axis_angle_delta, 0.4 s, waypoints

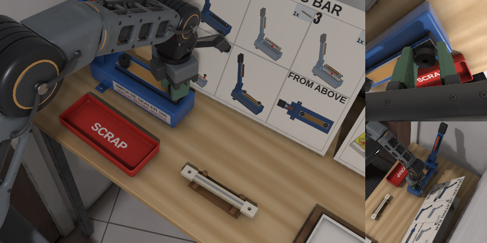R 562 21 95, 1 0 -100, -31 -95 0, 31. Camera 107 -375 815, 45 37 -81, 65 -76 2

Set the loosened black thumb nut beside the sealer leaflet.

position: 0.0 0.0 0.0; rotation: 0.01 0.00 -1.00 52.9
